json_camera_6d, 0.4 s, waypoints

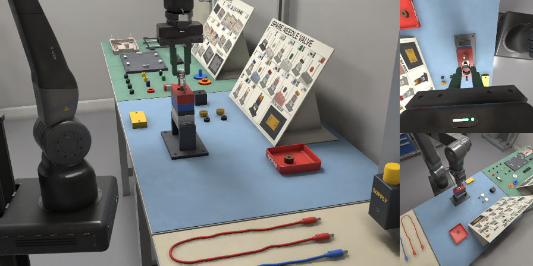R -49 -164 1292, 2 91 41, -97 11 -22, 22. Base. Camera 598, -1 -91 -41
{"arm": {"position": [-0.049, -0.164, 1.292], "rotation": [0.244, 0.397, -0.885, -0.970, 0.115, -0.216], "gripper": 0.022}, "base": [0.000, 0.000, 0.000]}

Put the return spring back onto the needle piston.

{"arm": {"position": [-0.048, -0.149, 1.299], "rotation": [0.243, 0.395, -0.886, -0.970, 0.111, -0.217], "gripper": 0.020}, "base": [0.000, 0.000, 0.000]}
